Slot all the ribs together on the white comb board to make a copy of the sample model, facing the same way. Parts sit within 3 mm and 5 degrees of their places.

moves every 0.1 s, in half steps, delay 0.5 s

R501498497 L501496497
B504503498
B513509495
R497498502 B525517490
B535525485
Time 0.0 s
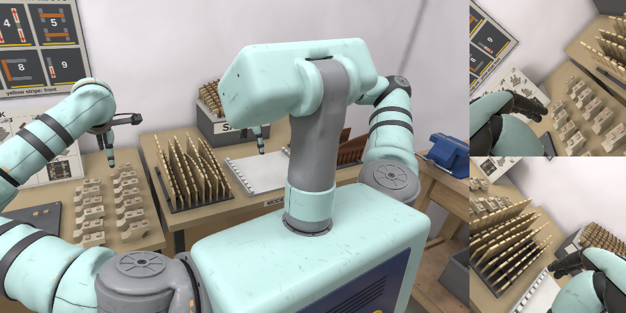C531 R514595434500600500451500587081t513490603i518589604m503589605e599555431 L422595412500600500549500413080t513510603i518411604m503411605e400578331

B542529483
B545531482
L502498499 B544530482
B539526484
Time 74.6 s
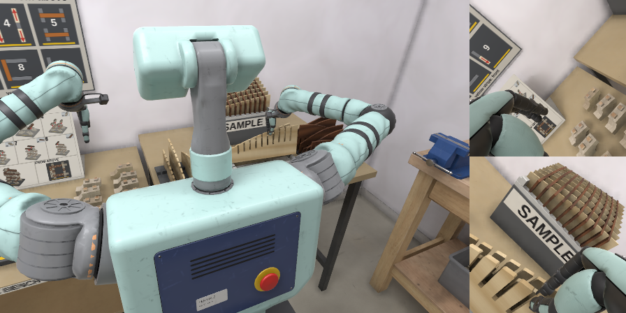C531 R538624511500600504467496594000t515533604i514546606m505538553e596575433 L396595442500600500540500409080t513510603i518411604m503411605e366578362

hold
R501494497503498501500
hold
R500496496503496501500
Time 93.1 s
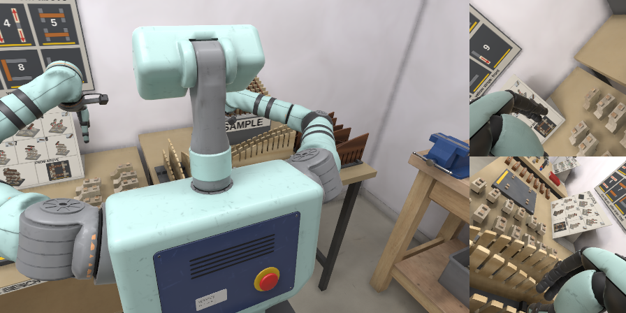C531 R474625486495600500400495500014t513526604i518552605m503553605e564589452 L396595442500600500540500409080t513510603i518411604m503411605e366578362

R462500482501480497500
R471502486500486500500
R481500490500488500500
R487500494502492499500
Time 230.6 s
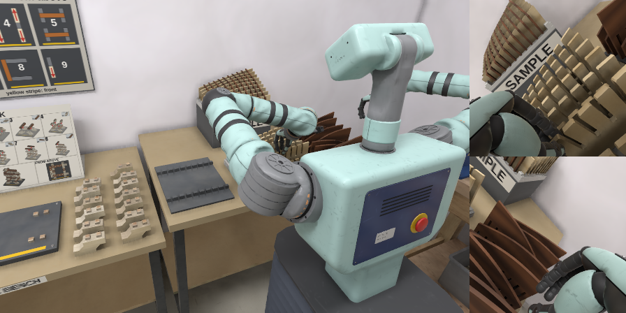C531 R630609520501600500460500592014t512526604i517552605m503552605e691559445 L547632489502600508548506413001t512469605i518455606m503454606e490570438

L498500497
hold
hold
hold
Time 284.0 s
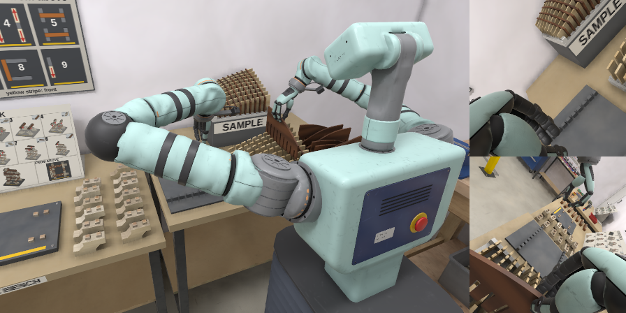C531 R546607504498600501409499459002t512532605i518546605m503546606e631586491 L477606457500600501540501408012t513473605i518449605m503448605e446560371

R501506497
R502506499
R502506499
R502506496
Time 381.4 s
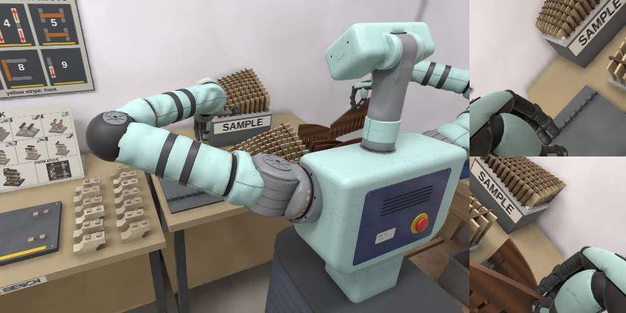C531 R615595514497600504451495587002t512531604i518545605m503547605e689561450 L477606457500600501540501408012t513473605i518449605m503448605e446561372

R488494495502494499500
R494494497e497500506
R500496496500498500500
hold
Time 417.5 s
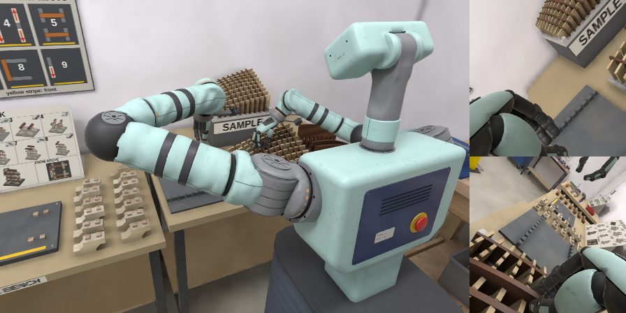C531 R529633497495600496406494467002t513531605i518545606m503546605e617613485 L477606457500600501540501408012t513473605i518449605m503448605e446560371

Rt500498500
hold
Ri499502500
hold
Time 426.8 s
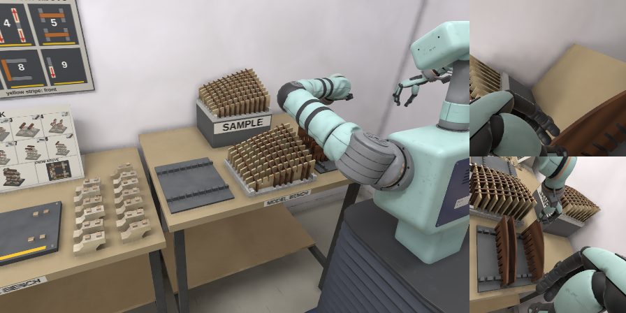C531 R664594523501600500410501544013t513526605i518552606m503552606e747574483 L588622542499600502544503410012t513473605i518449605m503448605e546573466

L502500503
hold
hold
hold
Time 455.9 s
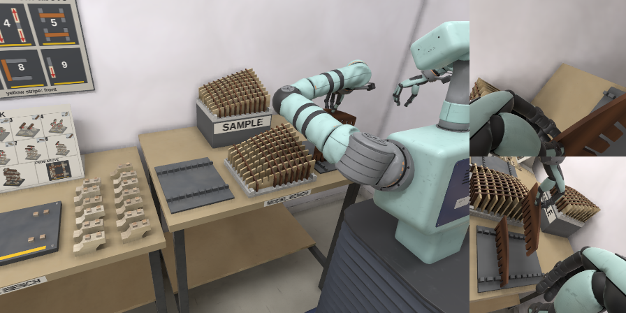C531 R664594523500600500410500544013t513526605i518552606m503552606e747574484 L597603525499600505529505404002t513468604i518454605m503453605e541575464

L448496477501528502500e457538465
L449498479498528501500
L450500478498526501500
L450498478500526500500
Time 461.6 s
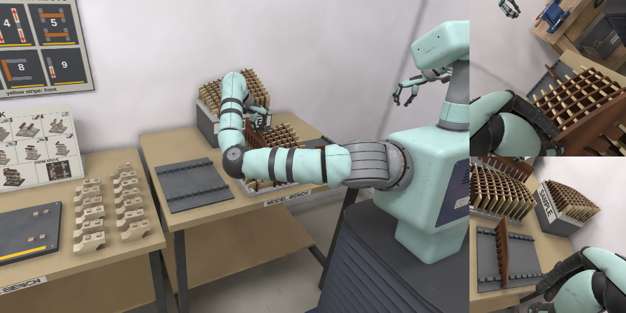C531 R664594523501600500410501544013t513526605i518552606m503552606e747574483 L524615495503600504410504457001t513468604i518454605m503453605e506603420

L500506500
L500506500
L502508499
L501508497
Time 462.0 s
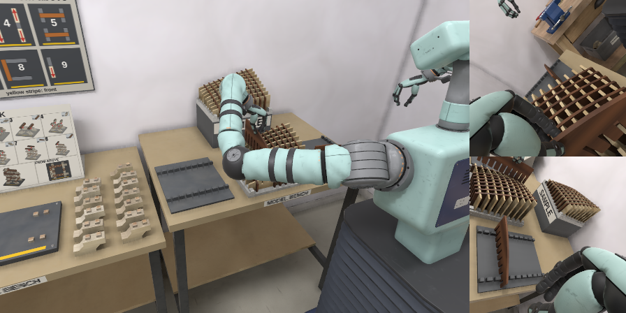C531 R664594523501600500410501544013t513526605i518552606m503552606e747574483 L524616495504600504410505457001t513468604i518454605m503453605e506603420

L501506497
L502506499
L502506499
L501506497
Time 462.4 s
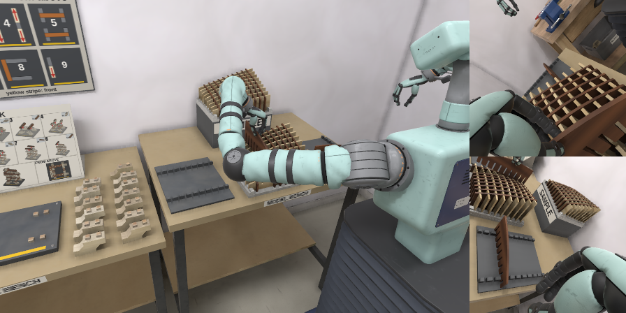C531 R664594523501600500410501544013t513526605i518552606m503552606e747574483 L524618495504600504410505457001t512468604i518454605m503453605e506605420

L501506497
L501506497
L501506497
L501506497
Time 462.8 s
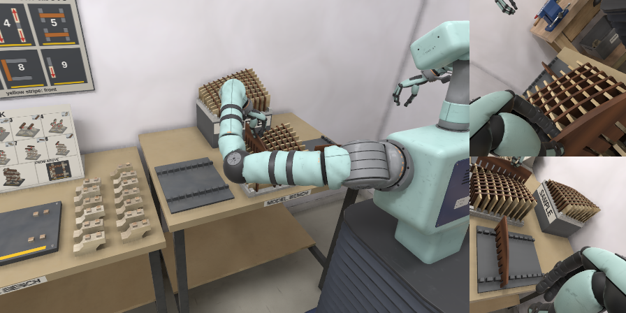C531 R664594523501600500410500544013t513526605i518552606m503552606e747574483 L524620495504600504410505457001t512468604i518454605m503453605e507606419

L501506497
L501506497
L501506497
L501506497
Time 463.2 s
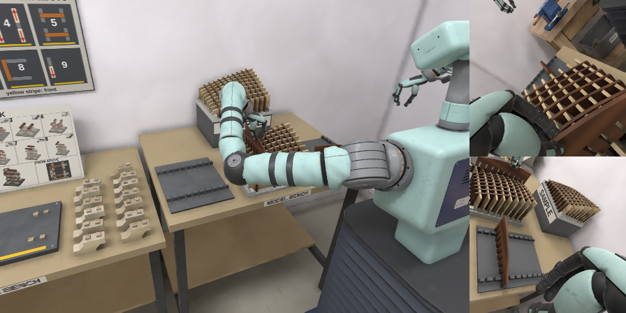C531 R664594523501600500410500544013t513526605i518552606m503552606e747574483 L524623495504600504410505457001t512468604i518454605m503453605e507607419

hold
hold
hold
L501498497
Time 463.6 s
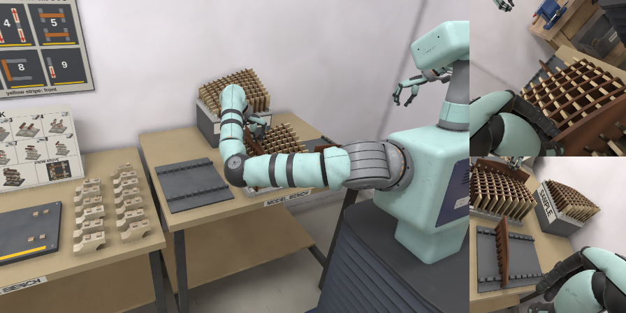C531 R664594523501600500410500544013t513526605i518552606m503552606e747574483 L524625495504600504410505457001t512468604i518454605m503453605e507609419

L501500497
L500500496501498502500
L500500496
hold
Lt502489496
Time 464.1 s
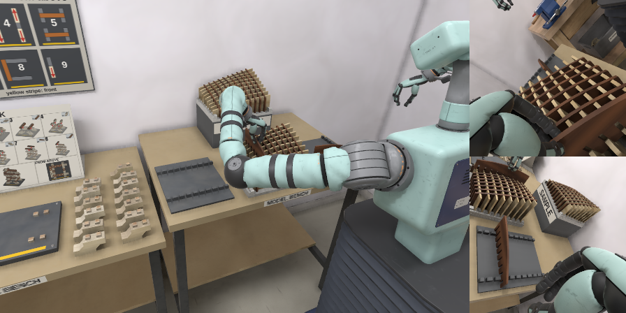C531 R664594523501600500410500544013t513526605i518552606m503552606e747574483 L524626495504600504410505457001t512468604i518454605m503453605e507609418

hold
hold
hold
L499498498500498500500
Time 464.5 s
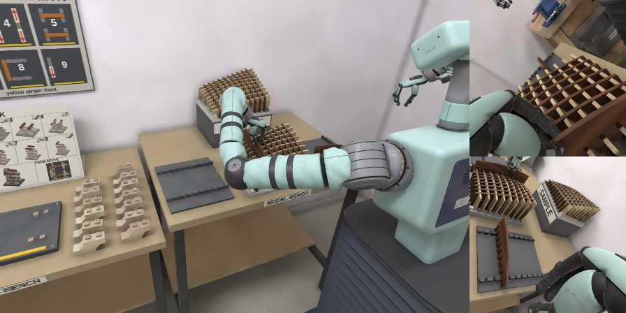C531 R664594523501600500410500544013t513526605i518552606m503552606e747574483 L524627495503600504410504456001t512468604i518454605m503453605e507610418

hold
L501498497
L501500497
L502502499
L502502499
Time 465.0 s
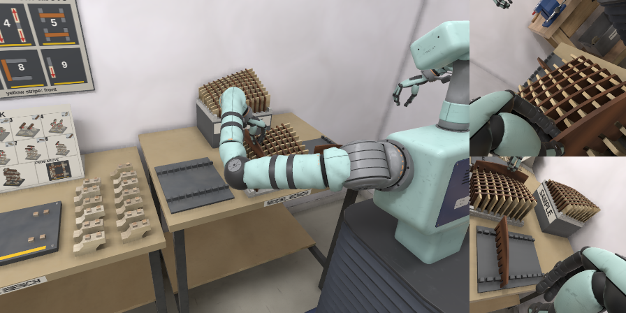C531 R664594523501600500410500544013t513526605i518552606m503552606e747574483 L524627495503600504410504456001t513468604i518454605m503453605e507610418

L501502497
L500502496
L498504497499500498500
L499504498
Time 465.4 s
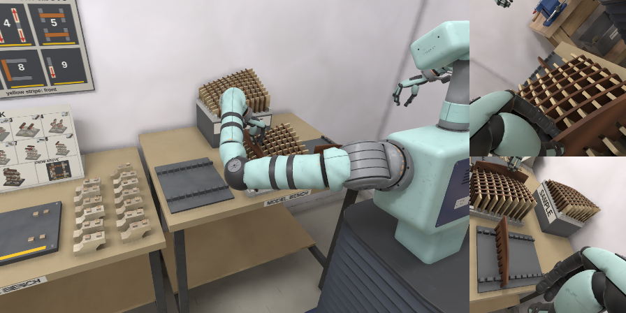C531 R664594523501600500410501544013t513526605i518552606m503552606e747574483 L524627495503600504411504455001t513468604i518454605m503453605e507610418

L502504499
L502504499
L501504497
L499504498
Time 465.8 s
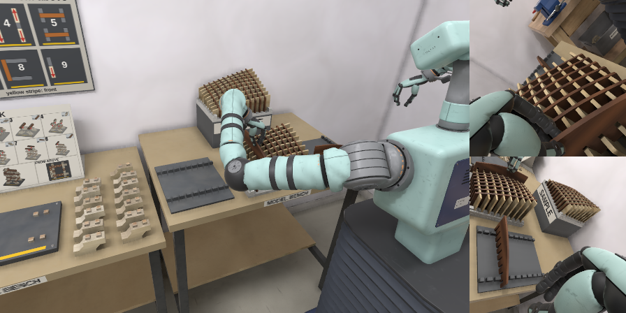C531 R664594523501600500410500544013t513526605i518552606m503552606e747574483 L524628495503600504411504455001t513468604i518454605m503453605e507611417

L499504498
L501506497
L501506497
L502506499
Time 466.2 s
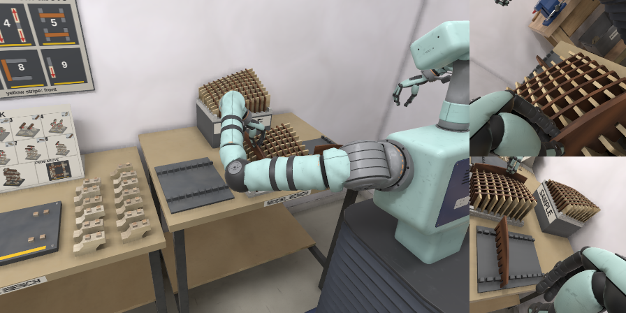C531 R664594523501600500410501544013t513526605i518552606m503552606e747574483 L524630495504600503411505455001t513468604i518454605m503453605e508612417

L502504499
L501502497
L501500497
hold
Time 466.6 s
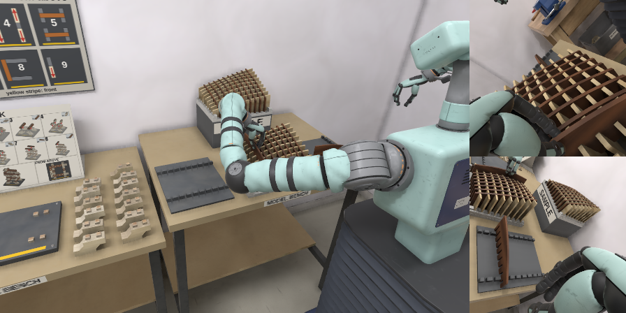C531 R664594523501600500410501544013t513526605i518552606m503552606e747574483 L524632495504600503411505455001t513468604i518454605m503453605e508613417

hold
Lt501494498i499504499m500502499
Lt500499500i500501500m500501500
Lt500501500i500499500m500499500
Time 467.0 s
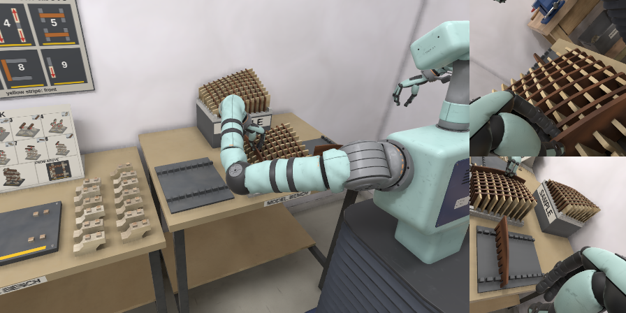C531 R664594523501600500410501544013t513526605i518552606m503552606e747574483 L524633495504600503411505455001t513468604i518454605m503453605e508614417

Lt500502500i500498500m500498500
Lt500502500i500497500m500497500
Lt500502500i500497500m500497500
Lt500503500i500497500
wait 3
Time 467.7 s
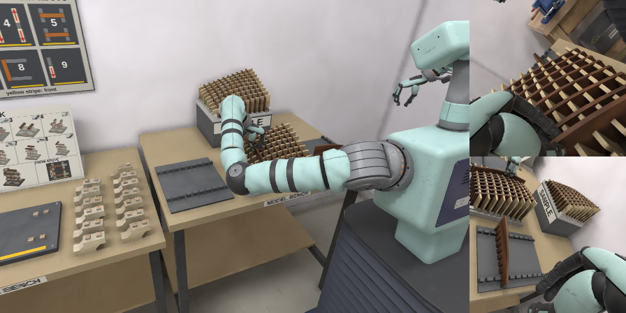C531 R664594523501600500410500544013t513526605i518552606m503552606e747574483 L524634495504600503411505455005t513470605i518453606m503452605e509614417

hold
L501496497i499499500
L501494497
L499494498
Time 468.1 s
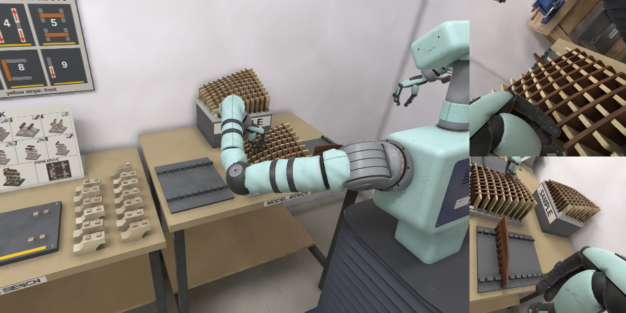C531 R664594523501600500410500544013t513526605i518552606m503552606e747574483 L524634495504600503411505455011t512473605i518449606m503449605e509614417

L499494498
hold
L501496497
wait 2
L502490499
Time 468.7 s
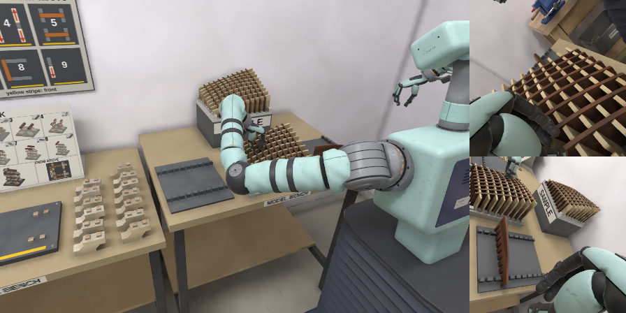C531 R664594523501600500410500544013t513526605i518552606m503552606e747574483 L524633495504600503411505455012t512473605i517448606m503449605e508613417

L502484499
L503476498498498501500
L509468499500494500500e498490508
L521466504500490500500
L533474509500484500500
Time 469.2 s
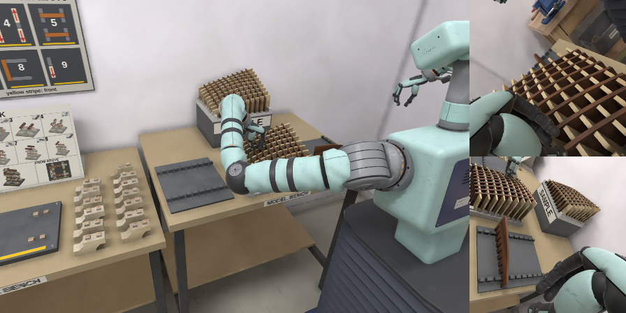C531 R664594523501600500410500544013t513526605i518552606m503552606e747574483 L524633495504600503411505455012t512473605i517448606m503449605e508613417

L542482513502478499500
L547490514502474499500
L553494516500472500500
L558496517500468500500e510514513
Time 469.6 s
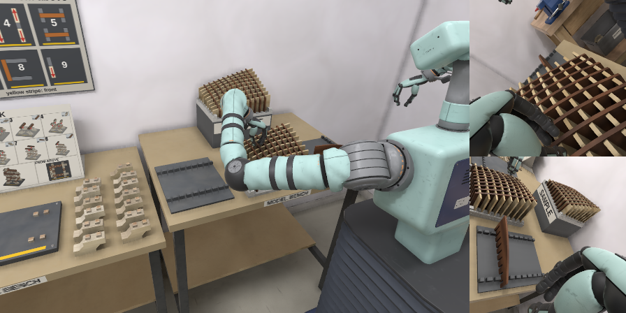C531 R664594523501600500410501544013t513526605i518552606m503552606e747574483 L526627495503600503412504452012t512473605i517448606m503449605e508611418

L561496518502466499500
L561496518501468497500
L562496515501468497500
L562496515502468499500
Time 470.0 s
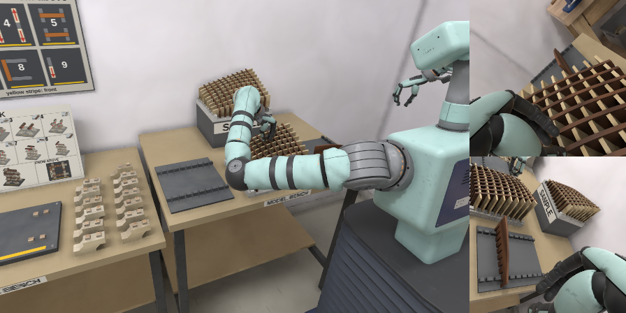C531 R664594523501600500410501544013t513526605i518552606m503552606e747574484 L535624499502600503422504438012t512473605i517448606m503449605e508611419

L562498515502468499500e518506536
L563498517500468500500
L563500517500468500500
L563502517502468499500
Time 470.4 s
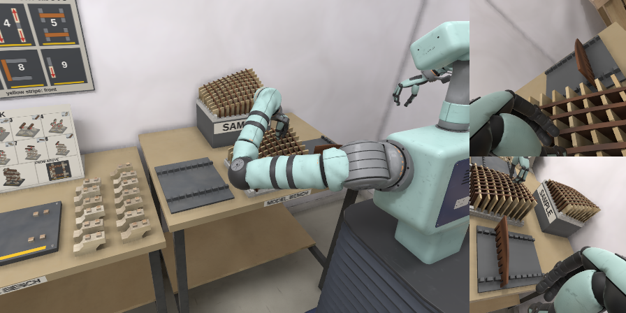C531 R664594523501600500410501544013t513526605i518552606m503552606e747574484 L548624503502600504440504420012t512473605i517448606m503449605e510613422

L560504516502468499500e534502547
L559504515502468499500
L560508516502466499500
L561512518499466498500
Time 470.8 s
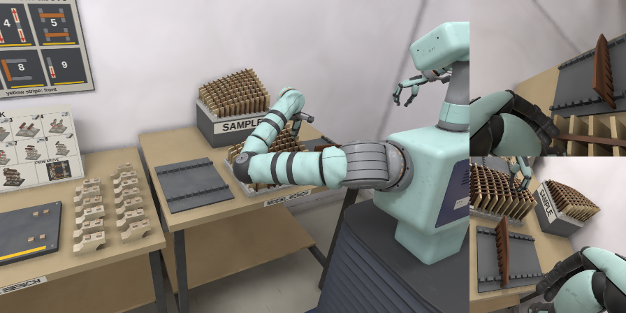C531 R664594523501600500410501544013t513526605i518552606m503552606e747574484 L562624508501600504462504408012t512473605i517448606m503449605e513613429

L558514517499468498500
L558514517502468499500
L558514517502468499500
L558512517502468499500
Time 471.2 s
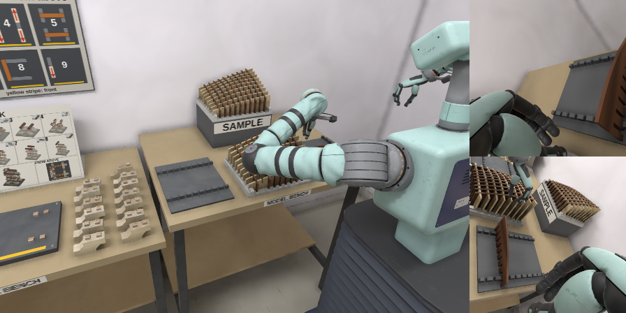C531 R664594523501600500410501544013t513526605i518552606m503552606e747574484 L576626512500600505486505401012t512473605i517448606m503449605e520612440

L555510515502470499500
L549510513500474500500
L541510511500478500500e556504525
L535508510502480499500
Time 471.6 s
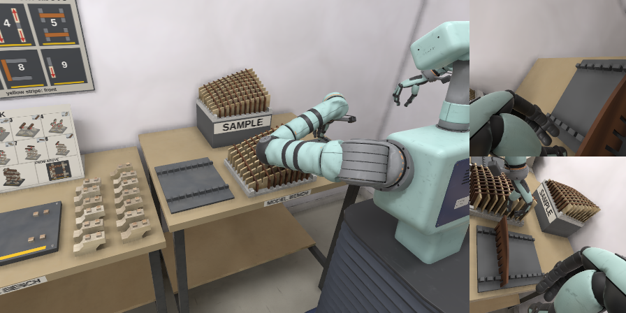C531 R664594523501600500410501544013t513526605i518552606m503552606e747574484 L589630517499600504511504401012t512473605i517448606m503449605e531611451

L529506506502484499500
L523502503500488500500
L516502500500492500500e519492510
L509502499502496499500
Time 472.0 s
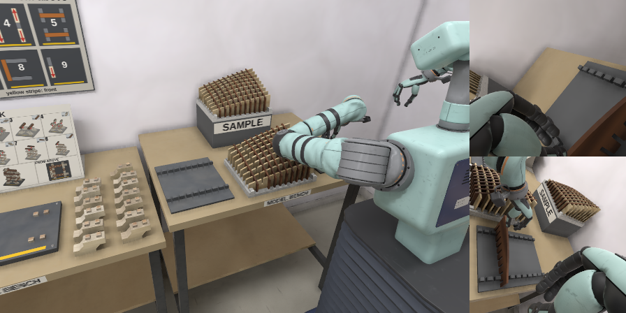C531 R664594523501600500410501544013t513526605i518552606m503552606e747574484 L601633521499600504533504406012t512473605i517448606m503449605e544610461

L503498498502498499500e502490503
hold
hold
hold
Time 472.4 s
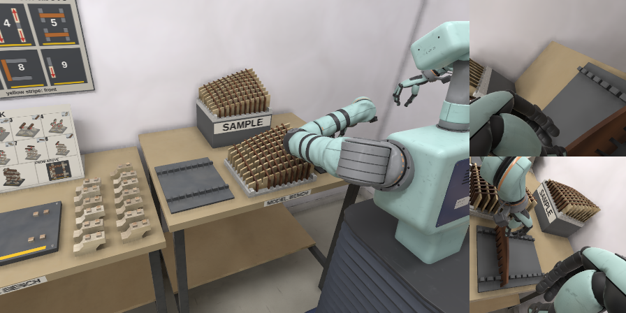C531 R664594523501600500410500544013t513526605i518552606m503552606e747574484 L607635523498600504543504410012t512473605i517448606m503449605e554610464

hold
hold
hold
L498496497
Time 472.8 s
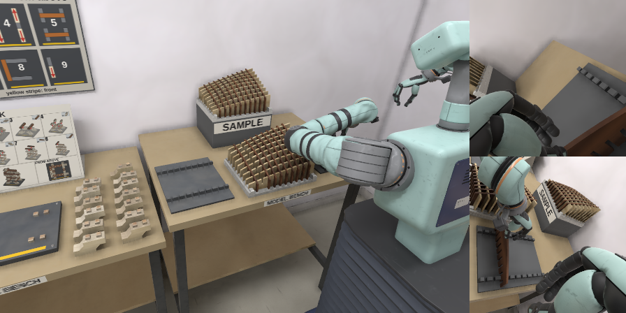C531 R664594523500600500410500544013t513526605i518552606m503552606e747574484 L608636523498600504545504411012t512473605i517448606m503449605e554608465

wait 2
L498498497
L499502498
L499506498
L499508498
L499508498
L498508497
L500508496
L500508496
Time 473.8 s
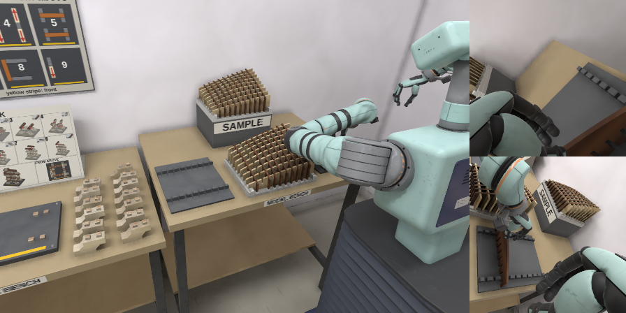C531 R664594523500600500410500544013t513526605i518552606m503552606e747574484 L608636523498600504545505411012t512473605i517448606m503449605e554608465

L500508496
L498508497
L498508497
hold
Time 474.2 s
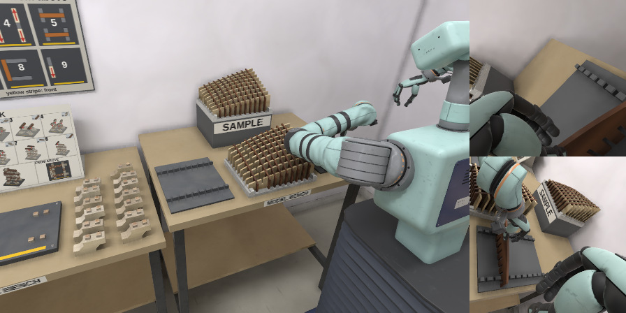C531 R664594523500600500410500544013t513526605i518552606m503552606e747574484 L608639523498600504545505411012t512473605i517448606m503449605e554610465

hold
hold
Lt500495500i500506500m500506500
hold
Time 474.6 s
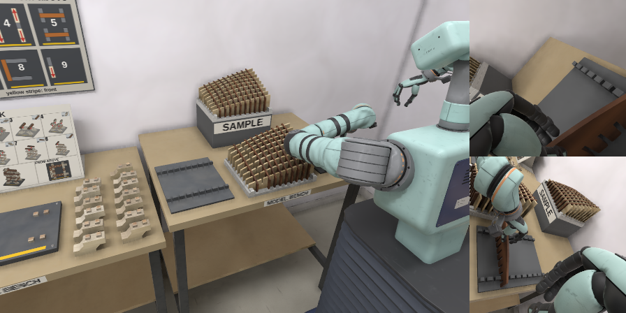C531 R664594523500600500410500544013t513526605i518552606m503552606e747574484 L608641523498600504545504411012t512473605i517448606m503449605e554611464

Lt500495500i500506500
Lt500496500i500507500m500504500
Lt501496499i500503499m501502499
Lt501491497i500505498m501503498
Lt501488495i500505497m501503497
